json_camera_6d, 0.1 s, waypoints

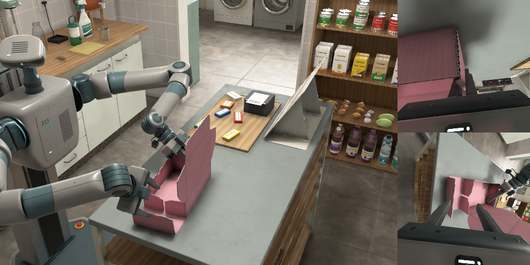R -150 213 1306, 24 35 90, 28 -92 28, 81. L 12 140 1598, 72 68 9, 36 -49 79, 9. Base. Camera 992, -1 -85 -52
{"right": {"position": [-0.150, 0.213, 1.306], "rotation": [-0.929, -0.182, 0.322, 0.277, -0.919, 0.282], "gripper": 0.081}, "left": {"position": [0.012, 0.140, 1.598], "rotation": [-0.586, 0.542, 0.602, 0.362, -0.490, 0.793], "gripper": 0.009}, "base": [0.000, 0.000, 0.000]}

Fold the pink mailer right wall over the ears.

{"right": {"position": [-0.147, 0.248, 1.333], "rotation": [-0.929, -0.182, 0.322, 0.272, -0.925, 0.264], "gripper": 0.125}, "left": {"position": [0.014, 0.139, 1.598], "rotation": [-0.604, 0.551, 0.576, 0.361, -0.455, 0.814], "gripper": 0.008}, "base": [0.000, -0.001, 0.000]}
